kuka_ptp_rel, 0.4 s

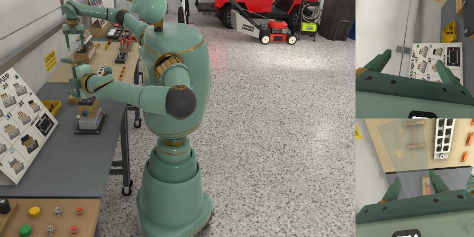R joints 131 74 -113 75 -126 123 52, 466 -563 1056, 0 0 -100, -100 7 0, 67. L joints 153 82 -146 138 4 2 -2, 455 173 1149, 59 -80 -10, -7 8 -99, 110. Torso joints 288. Base. Camera 342 1269 1567, -24 -84 -49, -97 25 4

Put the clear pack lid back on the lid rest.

R: PTP_REL {A1 0.00, A2 2.37, A3 -3.92, A4 -3.44, A5 2.70, A6 -5.78, A7 0.35}
R: GRIP(61.5)
L: PTP_REL {A1 5.76, A2 10.64, A3 -0.35, A4 -0.70, A5 -62.57, A6 13.23, A7 53.77}
SET_torso({t1 -2.8})
